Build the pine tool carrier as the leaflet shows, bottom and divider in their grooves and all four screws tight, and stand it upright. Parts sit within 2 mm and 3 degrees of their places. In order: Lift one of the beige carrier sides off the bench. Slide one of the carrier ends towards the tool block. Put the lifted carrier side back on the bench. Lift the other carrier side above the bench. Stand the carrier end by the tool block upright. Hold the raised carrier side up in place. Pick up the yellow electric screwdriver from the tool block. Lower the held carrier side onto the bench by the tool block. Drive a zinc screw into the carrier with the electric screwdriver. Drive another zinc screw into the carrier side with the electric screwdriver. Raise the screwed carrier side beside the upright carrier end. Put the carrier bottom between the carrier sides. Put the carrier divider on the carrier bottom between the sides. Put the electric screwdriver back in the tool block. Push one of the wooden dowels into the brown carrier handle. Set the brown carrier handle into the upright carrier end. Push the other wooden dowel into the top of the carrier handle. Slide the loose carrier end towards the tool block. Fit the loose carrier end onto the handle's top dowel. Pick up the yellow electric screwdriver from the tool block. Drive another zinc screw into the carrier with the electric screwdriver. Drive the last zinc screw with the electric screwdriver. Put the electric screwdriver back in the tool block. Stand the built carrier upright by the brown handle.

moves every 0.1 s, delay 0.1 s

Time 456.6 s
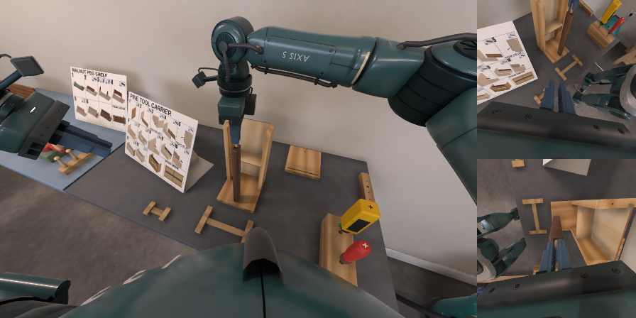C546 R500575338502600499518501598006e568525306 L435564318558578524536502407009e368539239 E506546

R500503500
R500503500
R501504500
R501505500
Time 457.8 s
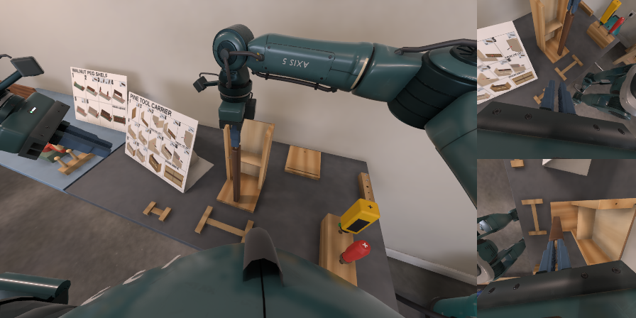C546 R500578339501600500518500598006e568526307 L435564318558578524536502407009e368539240 E506546

R500500501500500500500
R500500500
hold
hold
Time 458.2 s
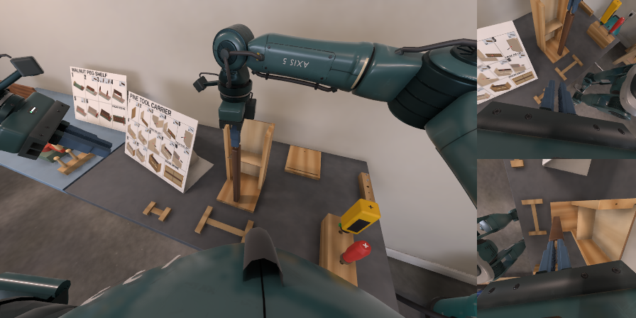C546 R500577338501600500518500598006e568526306 L435564318558578524536502407009e368539239 E506546

hold
hold
R501500500499500500515
R501500500499500500509
hold
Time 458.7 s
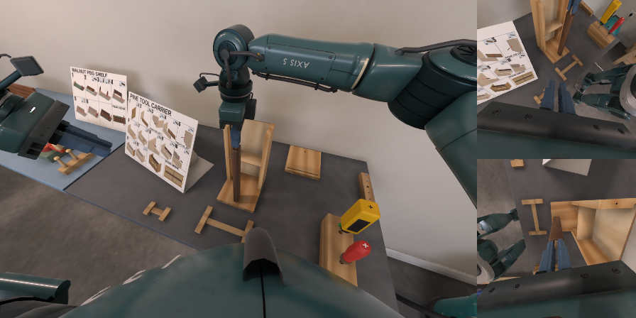C546 R500578338501600499519501598015e568526306 L435564318558578524536502407009e368539239 E506546

hold
R499499499
R499496500
R500492500
R500490500
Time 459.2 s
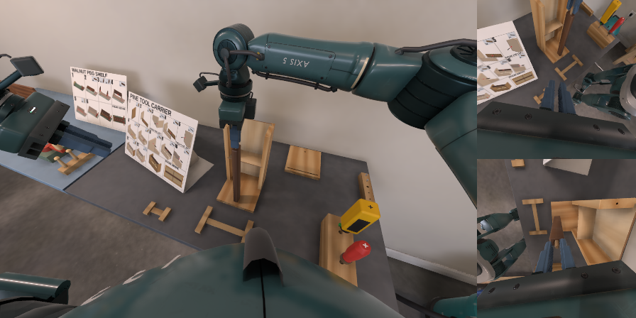C546 R500576338501600499518501598015e568525306 L435564318558578524536502407009e368539239 E506546

R500491500
R500494500
hold
hold
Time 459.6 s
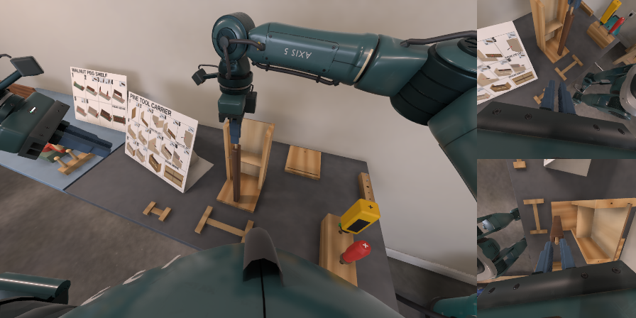C546 R500573338501600499518501598015e568524306 L435564318558578524536502407009e368539239 E506546

R500501500500500499485
hold
R500500500
hold
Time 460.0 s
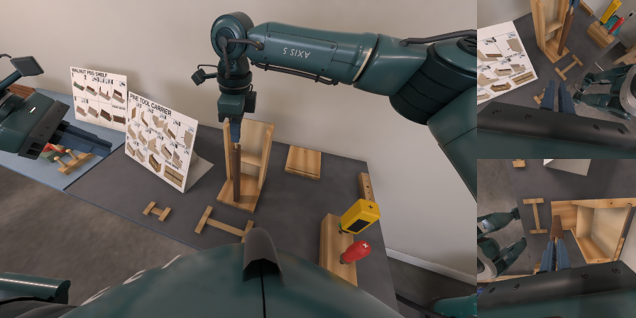C546 R500573338502600499518501598000e568524306 L435564318558578524536502407009e368539239 E506546

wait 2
R500501500
R500503500
R500506500
R500507500
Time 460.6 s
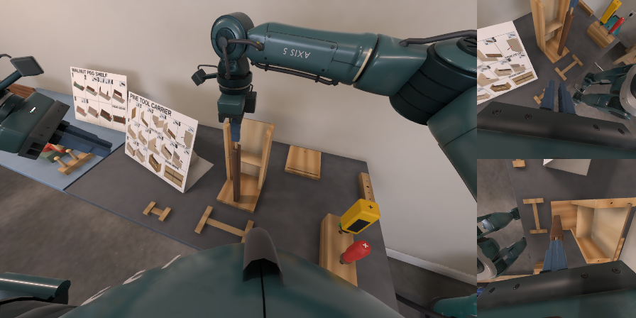C546 R500574338502600499518501598000e568525306 L435564318558578524536502407009e368539239 E506546

R500507500
R500509500
R500512501
R501515501
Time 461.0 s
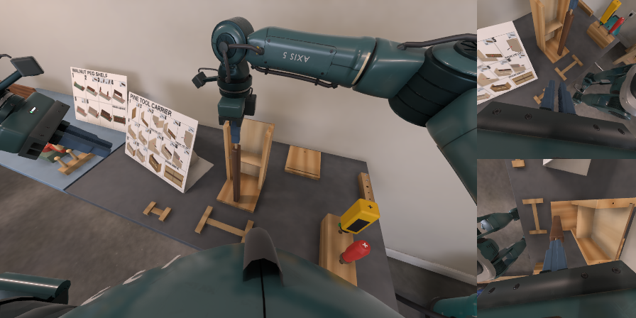C546 R500575338502600500518500598000e568525307 L435564318558578524536502407009e368539240 E506546

R501517500
R501518500499500500500
R500519500
R501520500
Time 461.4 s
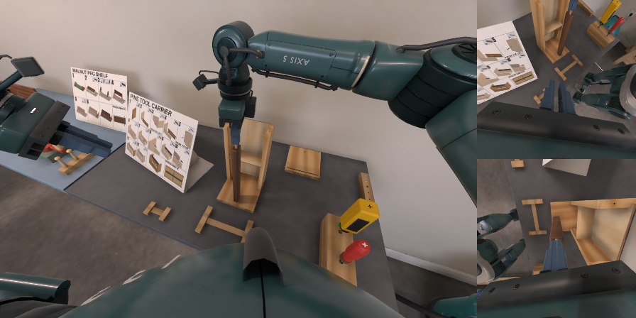C546 R500576339501600500518500598000e568526307 L435564318558578524536502407009e368539240 E506546

R501520500
R501521500
R501522500
hold
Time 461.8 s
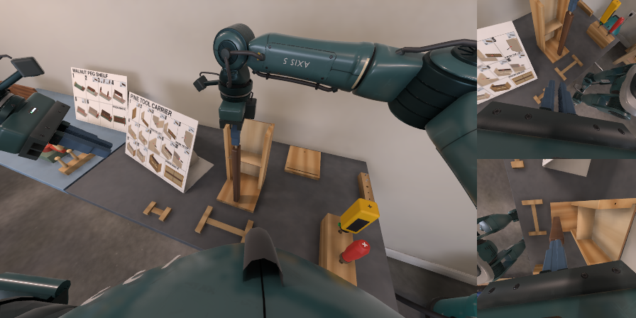C546 R500577339501600500518499598000e569527307 L435564318558578524536502407009e368539240 E506546

R501522500
hold
R501522500
R501523500
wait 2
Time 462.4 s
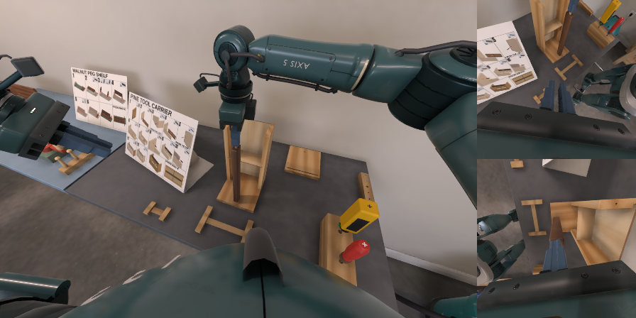C546 R500578339500600501518499598000e569527307 L435564318558578524536502407009e368539240 E506546

hold
R501523500
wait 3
R501524500
hold
hold
R500503503499500500500
R501510501
R501515499499500499500
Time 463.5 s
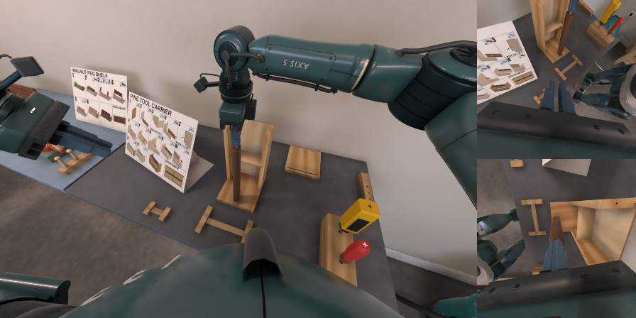C546 R500578339500600500519499598000e569526306 L435564318558578524536502407009e368539239 E506546

R502512497
R502504499498500499540
R504495499498501499540
R507486498499502500540
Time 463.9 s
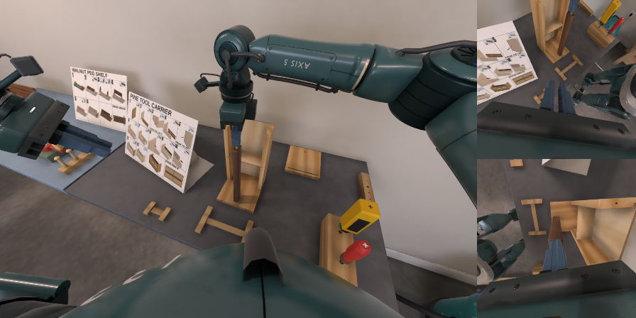C546 R501577338502600499519501598000e569526306 L435564317558578524536502407009e368539239 E506546

R512480497501504501540
R518483498501507501540
R527490499501510502540
R535496498501513503540
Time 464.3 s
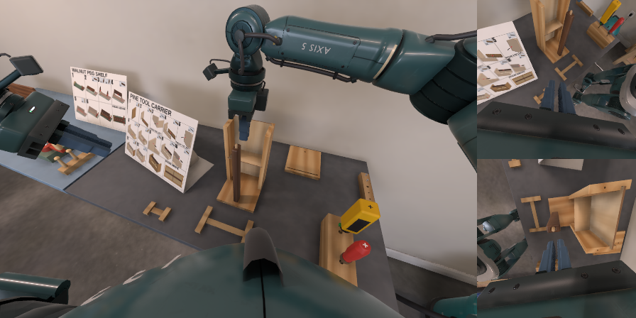C546 R509570337500600500529500596016e577523304 L435564318558578524536502407009e368539239 E506546

R540500497501515503540
R543502497501516503540
R543503498501517503540
R542502499501517502540
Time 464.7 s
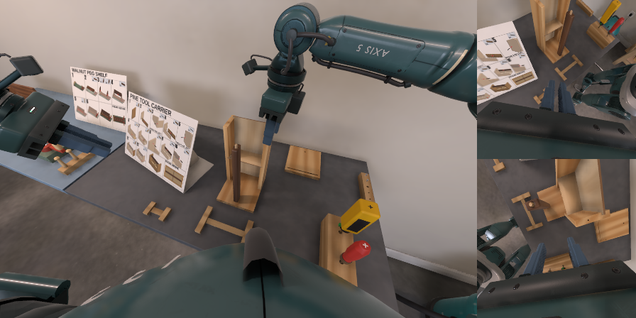C546 R527571336495600503550500586052e595525297 L435564318558578524536502407009e368539239 E506546

R541503500502516502540
R539505502502516503540
R536508505502516503535
R532512509503516502500
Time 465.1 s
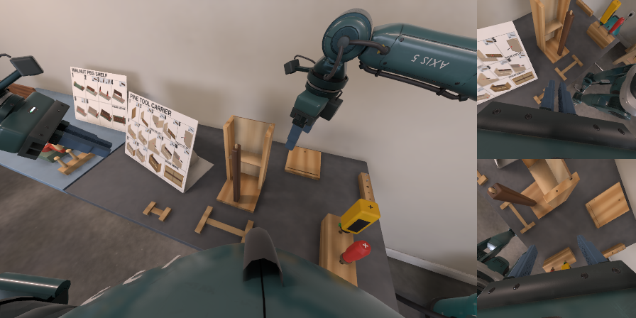C546 R544573337492599508570500572088e609528289 L435564318558578524536502407009e368539239 E506546

R525517513504516502500
R521522517505516502500
R519524519506516502500
R518524520506515502500e507508494
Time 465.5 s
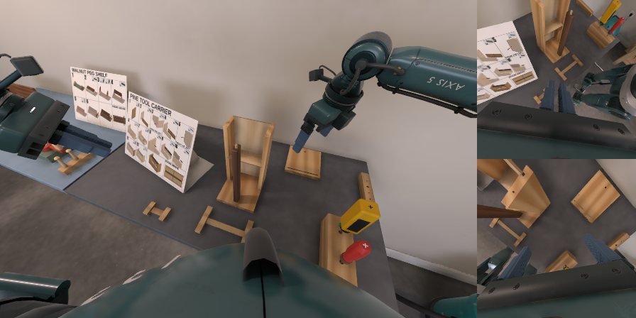C546 R554581344492598517585498553105e615532284 L435564318558578524536502407009e368539239 E506546

R517523521506515501500
R517523521506516501500
R517524520506516502500
R519524521506515502500
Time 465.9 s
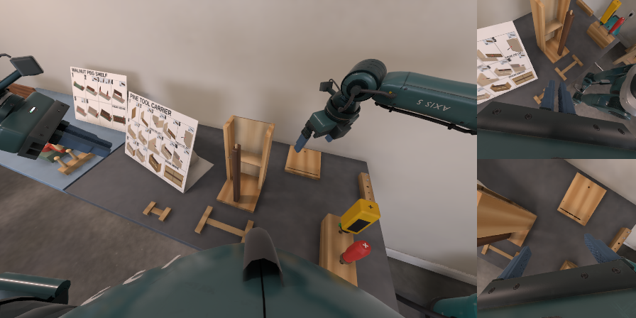C546 R561591353495596527595497531105e617536283 L435564318558578524536502407009e368539239 E506546

R519524520506515502500
R518524520506516502500
R517525521507515502500
R516527523507514501500
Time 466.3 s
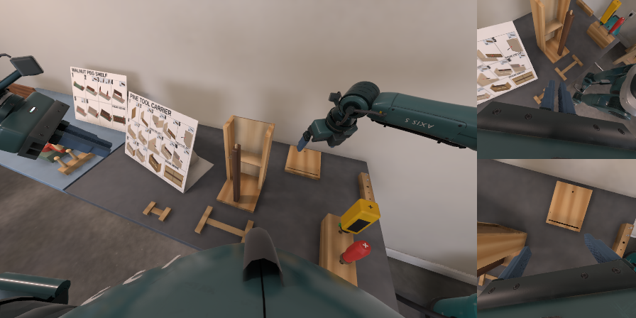C546 R569602362499593536600498509105e617542283 L435564318558578524536502407009e368539239 E506546

R515529524506514500500
R513531525505513500500
R511532526505512500500
R510534528505511499500
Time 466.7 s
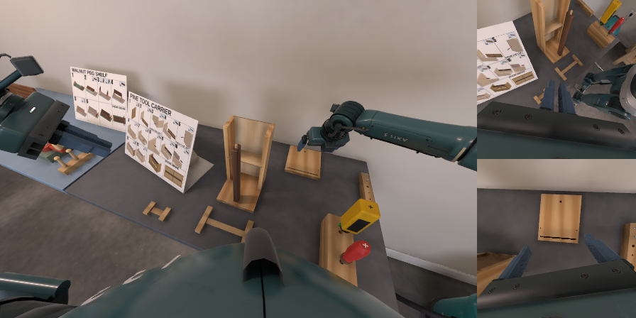C546 R575615372506590542599498489105e612549287 L435564318558578524536502407009e368539239 E506546

R509535528505511499500
R508535527505511499500e476517516
R507533525505510499500
R507530522505509499500
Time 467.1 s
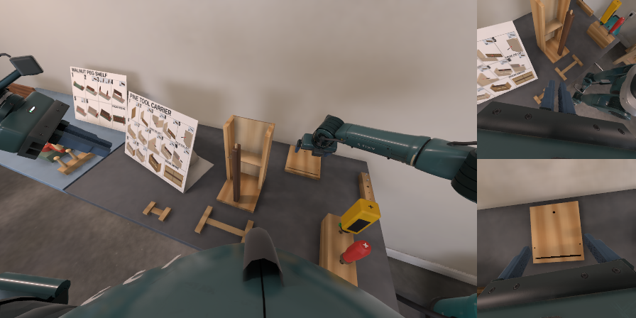C546 R579629384515587547596498473105e602556293 L435564318558578524536502407009e368539239 E506546

R505528517503507499500
R503525513502504499500
R501520509502502499500
R501515505
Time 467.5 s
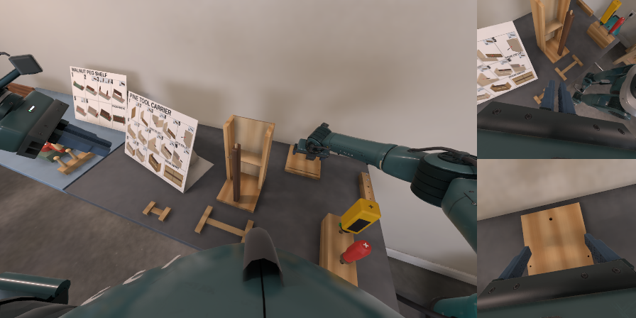C546 R581640390519585548594498466105e593563297 L435563318558578524536502407009e368539239 E506546

R500509502
R499505501
R500502501
R500501500
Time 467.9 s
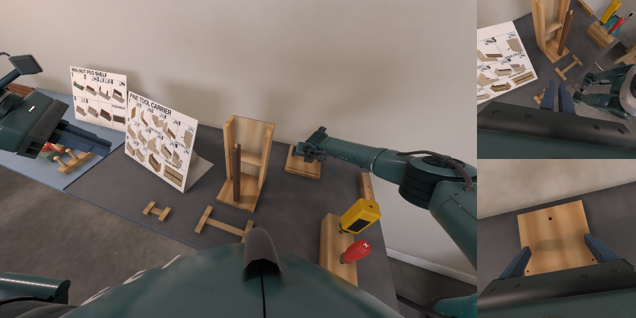C546 R581643390519585549594498466105e591565297 L435564318558578524536502407009e368539239 E506546

hold
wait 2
R500504501501500501500
R499508502501501502500
R498511503
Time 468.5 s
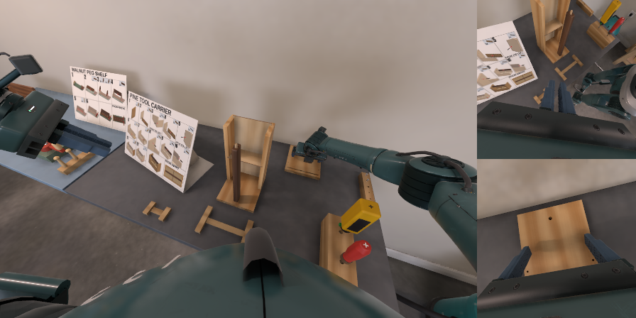C546 R581644390519585549594499466105e590566297 L435564318558578524536502407009e368539240 E506546

R499511503
R499512502
R499512502
R499510501
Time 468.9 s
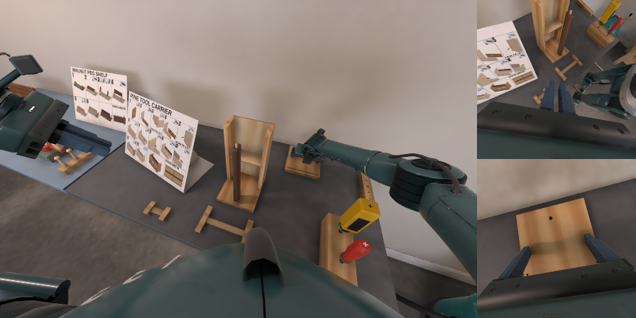C546 R581645392519584550594500465105e588568299 L435563318558577524536502407009e368539240 E506546

R499509501
R499508500
R499507500500499501500
R498507499499498501500
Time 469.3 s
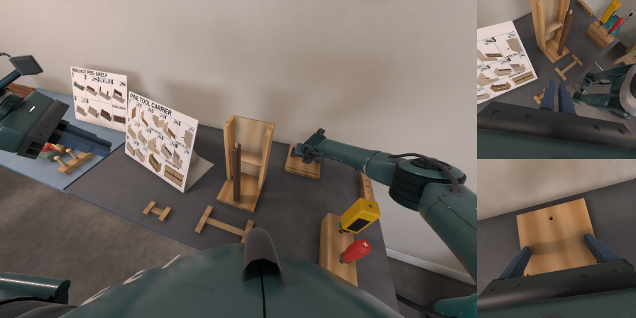C546 R581645392519585550594500465105e588567298 L435564318558578524536502407009e368539240 E506546

R498506497499496501500
R498507494499494501500
R498507491498492501500
R498507488497489501500
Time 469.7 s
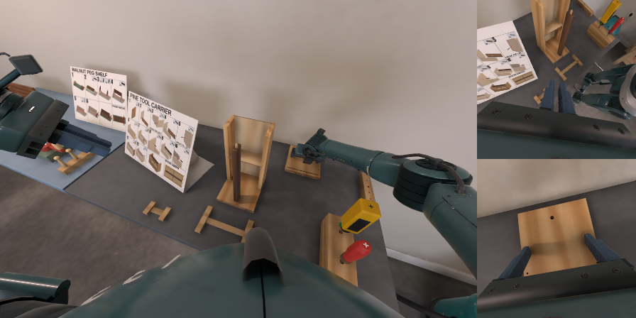C546 R581645391516585551595500470105e592567297 L435564318558578524536502407009e368539240 E506546

R498508486497486501500
R498509486496485501500
R498510486495486501500
R498510487495485500500
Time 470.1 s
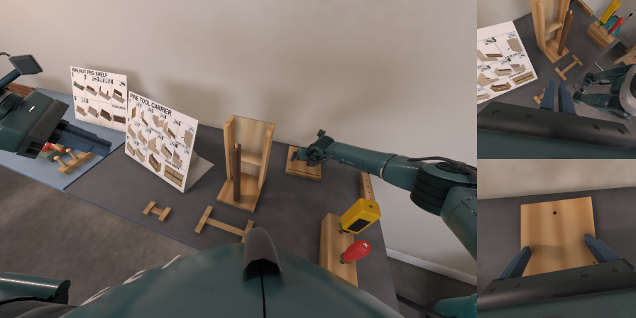C546 R579645387505587550599500489105e598566294 L435563318558578524536502407009e368539240 E506546

R499510487496485500500
R500510487496485499500
R500510488495485499500
R500510488494484499500
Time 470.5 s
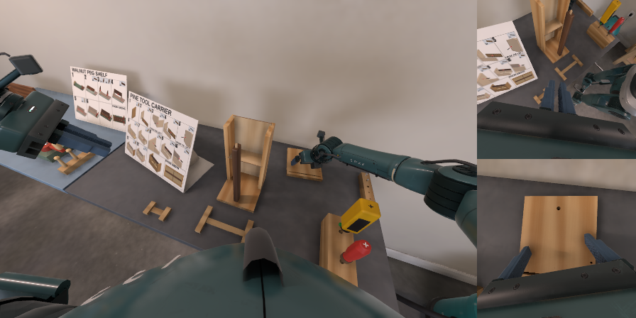C546 R578645384495588547600500510105e602565291 L435564318558578524536502407009e368539240 E506546

R500510488495485499500
R499509487495485499500
R499509487495484498500
R499509488495484498500
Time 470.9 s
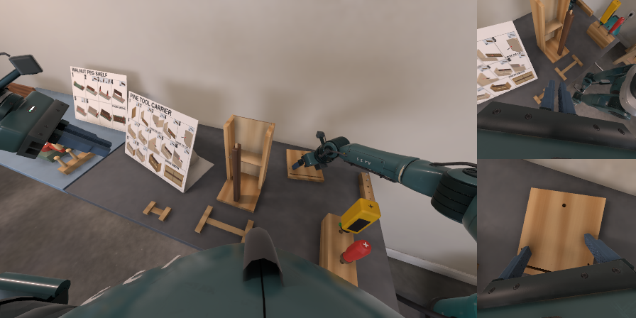C546 R578646380487590541595500530105e603565290 L435564318558578524536502407009e368539240 E506546

R499509488496484498500
R498509489497485498500
R498510489497484498500
R498510489497484497500
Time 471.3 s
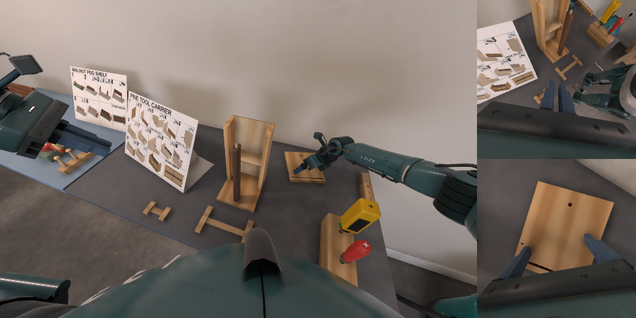C546 R576646377480592534587500550105e604566289 L435563318558578524536502407009e368539240 E506546

R498509489497484497500
R498509489497484497500
R499509490497485497500
R499509490498484497500
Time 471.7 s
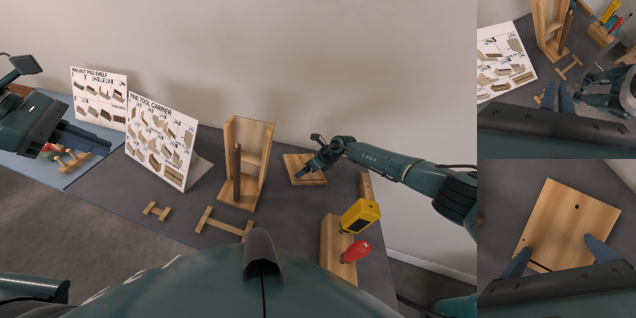C546 R575646374475593527574500568105e603566290 L435564318558578524536502407009e368539240 E506546

R498509490498484497500
R498509490498484497500
R498509490498484496500
R499509490498484496500
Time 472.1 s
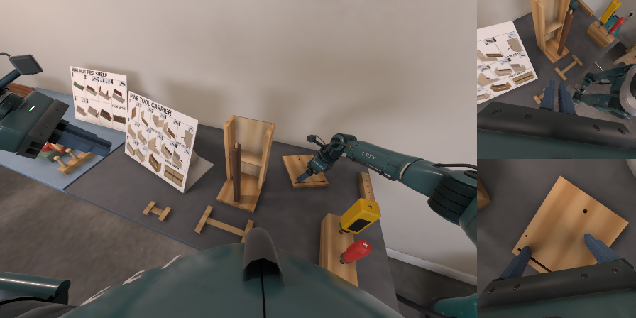C546 R573646371473594519558500582105e602567290 L435564318558578524536502407009e368539240 E506546

R499508491498485497500
R500508492498487497500
R499508493498489498500
R499508494499492498500
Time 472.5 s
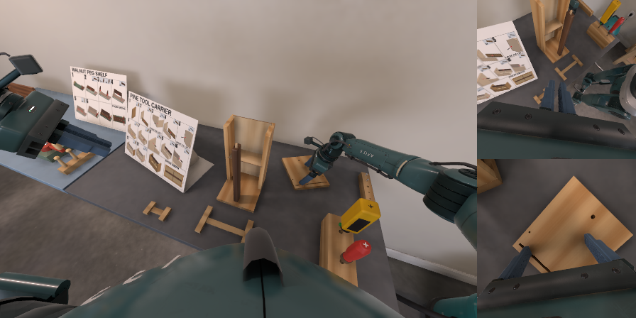C546 R572646369473596513541500591105e601567291 L435563318558578524536502407009e368539240 E506546

R499507495499495499500
hold
hold
R500508497
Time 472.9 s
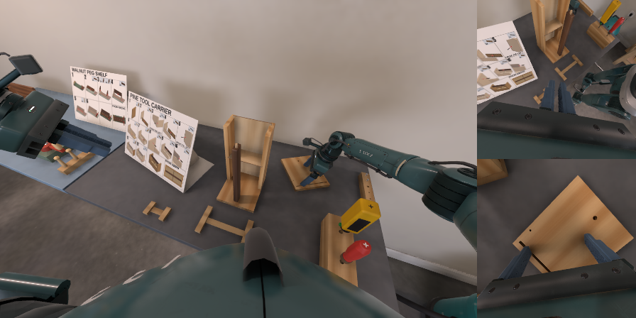C546 R572646368473596511537500593104e601567291 L435563318558578524536502407009e368539240 E506546

R500510497
R499511497
hold
R500512497499498499500
R500512496499497499500
R502512493499495498500
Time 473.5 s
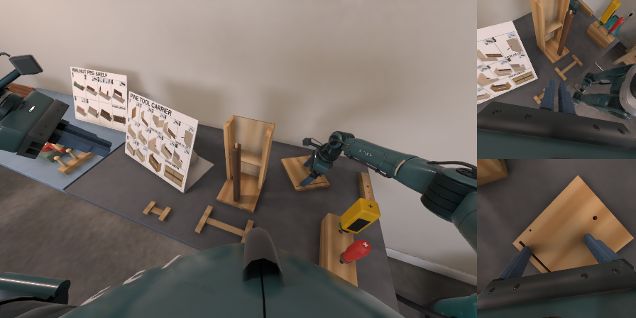C546 R572646368473596511536500593105e600567292 L435563318558578524536502407009e368539240 E506546

R505512490498493497500
R509513487498491496500
R512513486498490495500
R513514485499488495500
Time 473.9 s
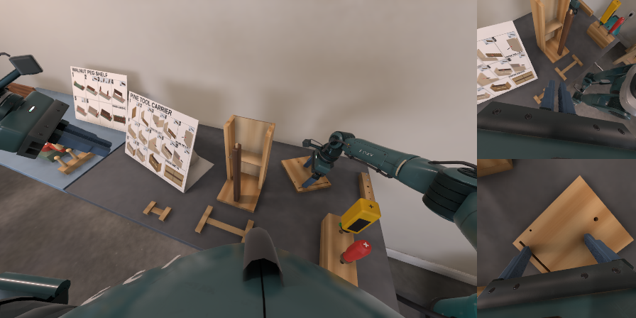C546 R573646366475597507528500596104e602566291 L435564318558578524536502407009e368539240 E506546

R515514483499487494500
R515514483499487494500
R515514483499487493500
R515514483499487494500
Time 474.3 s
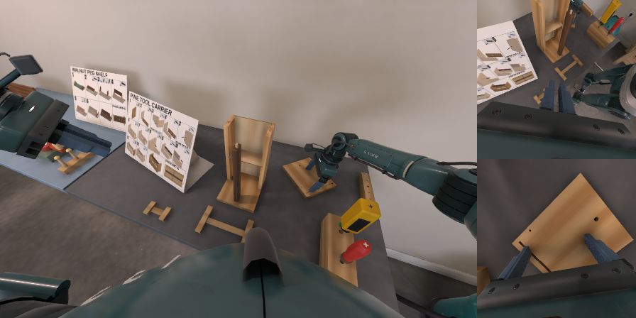C546 R578646360480598502511500599104e605565289 L435564318559578524536502407009e368539240 E506546

R515514483499487494500
R515513482499487494500
R510513483499487494500
R507513483500487495500
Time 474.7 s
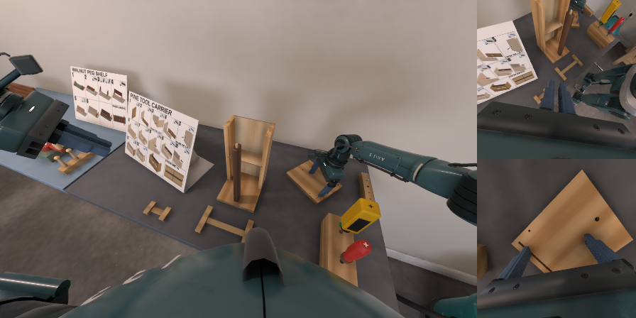C546 R581647355487599499493500600104e608563287 L435564318558578524536502407009e368539240 E506546

R505512483500487495500
R501512484500487496500
R499512485500487496500
R496512484500487497500
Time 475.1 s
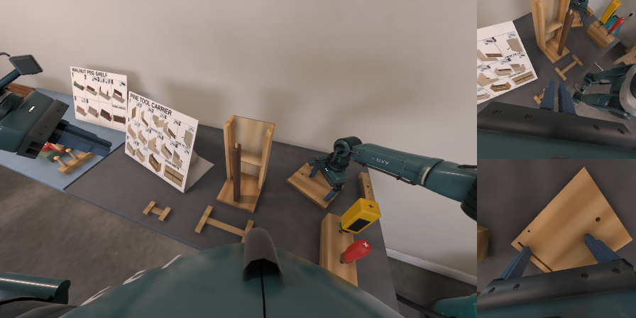C546 R582647350494600499475500597104e611562285 L435564318558578524536502407009e368539240 E506546

R494512484500487497500
R495512486500487497500
R494511485500487498500
R494512487500488498500
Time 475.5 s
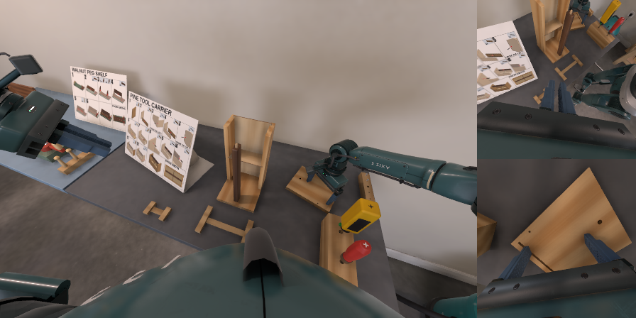C546 R580647345500600500458500591105e613561284 L435564318558578524536502407009e368539240 E506546

R491512491499488499500
R488512493499488500500
R485512494499488500500
R483512496499488500500
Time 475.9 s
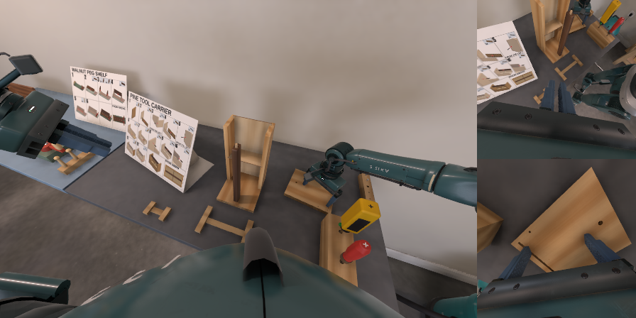C546 R576647343502600501443500582104e612560285 L435563318558578524536502407009e368539240 E506546

R481512498498488500500
R484512498498488500500
R482512498498488500500
R482512498498488500500
